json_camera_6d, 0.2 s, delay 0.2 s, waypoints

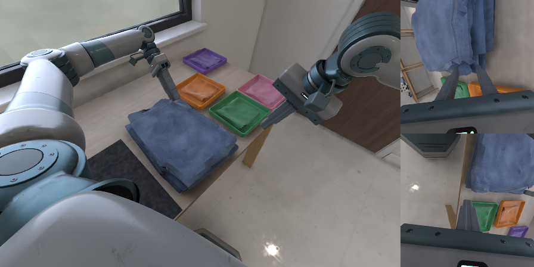R 190 -29 479, -25 40 88, -68 -72 14, 0. L -111 -156 724, 44 86 25, -47 -2 88, 46. Base. Head 32 52. Camera 559, 0 -62 -79
{"right": {"position": [0.190, -0.029, 0.479], "rotation": [-0.693, 0.564, -0.448, -0.677, -0.723, 0.136], "gripper": 0.000}, "left": {"position": [-0.111, -0.156, 0.724], "rotation": [-0.766, 0.504, -0.399, -0.472, -0.018, 0.882], "gripper": 0.046}, "base": [0.000, 0.000, 0.000], "head": [0.551, 0.902]}

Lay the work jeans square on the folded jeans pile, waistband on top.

{"right": {"position": [0.190, -0.029, 0.479], "rotation": [-0.693, 0.564, -0.448, -0.677, -0.723, 0.136], "gripper": 0.000}, "left": {"position": [-0.107, -0.154, 0.723], "rotation": [-0.765, 0.507, -0.397, -0.474, -0.025, 0.880], "gripper": 0.046}, "base": [0.000, 0.000, 0.000], "head": [0.550, 0.902]}
